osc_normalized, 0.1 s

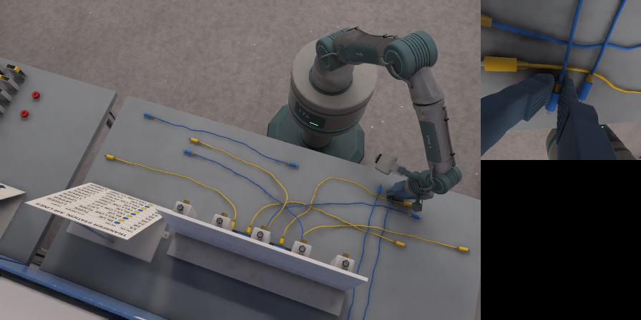R 318 430 17, 9 -33 -94, 25 -90 35, 10. Base. Camera 946 328 1437, -27 -26 -93, -60 80 -5

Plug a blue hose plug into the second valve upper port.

[-0.038, 0.007, 0.103, 0.000, 0.000, 0.000, 0.88, 0.000, 0.000, 0.000]
